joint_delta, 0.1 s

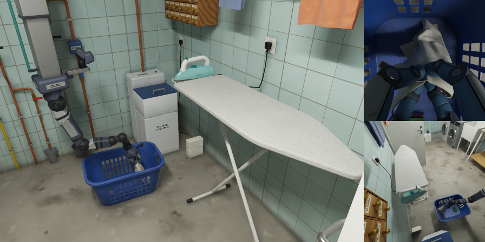R joints 21 10 88 -1 -78 130, 416 -162 235, 32 -12 -94, -83 -51 -22, 0, tips 0 -9 147, 12 -1 148, 0 7 150, -10 2 148. Torso joints 28. Base. Camera -325 -1687 1466, 54 70 -47, 78 -62 -2

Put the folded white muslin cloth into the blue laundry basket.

R502455518507525490500t500515491i477501486m500475483r525497485 B500500500
